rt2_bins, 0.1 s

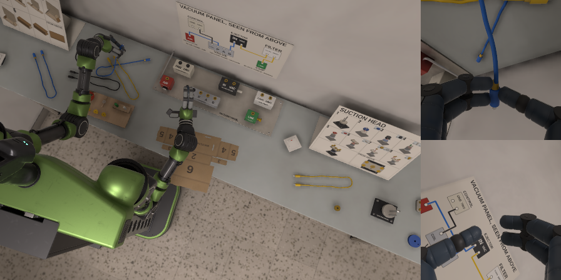R 535 -249 325, 84 16 51, -46 -29 84, 21, tips 0 -20 129, 12 19 130, -12 19 130. L 711 170 127, 37 -44 -82, 72 70 -5, 6, tips 0 17 127, 12 -6 129, -12 -6 130. Base. Camera 91 -475 1438, 22 6 -97, 29 -96 0

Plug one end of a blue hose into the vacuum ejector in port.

0 128 128 128 128 128 128 211 128 128 128 128 128 128 128 128 128 125 140 145 114 118 136 255 128 128 128 128 128 128 128 128 128 128 128 128
